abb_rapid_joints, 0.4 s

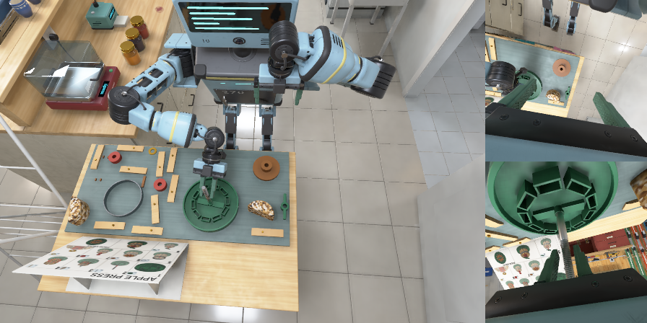R joints 136 26 -113 118 48 -81 109, 565 -106 129, 77 -11 -63, 14 99 -1, 28. L joints 151 29 -71 101 131 -115 87, 344 123 396, 0 0 -100, 0 100 0, 110. Torso joints 409. Base. Camera 893 87 1051, -45 -7 -89, -8 100 -4
T_ROB_R: MoveAbsJ [135.7,25.5,-113.1,118.0,47.7,-81.4,109.0], vmax, fine, tool0;
T_ROB_R: g_MoveTo 28.1;
T_ROB_L: MoveAbsJ [151.4,29.3,-70.7,100.8,131.0,-115.5,86.7], vmax, fine, tool0;
T_ROB_L: g_MoveTo 110.0;
Set_torso [409.1];
Set_base [0.0,0.0,0.0];

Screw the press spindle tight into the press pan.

T_ROB_R: MoveAbsJ [137.5,26.1,-104.4,100.4,83.5,-78.6,82.5], vmax, fine, tool0;
Set_base [-0.2,0.0,0.0];
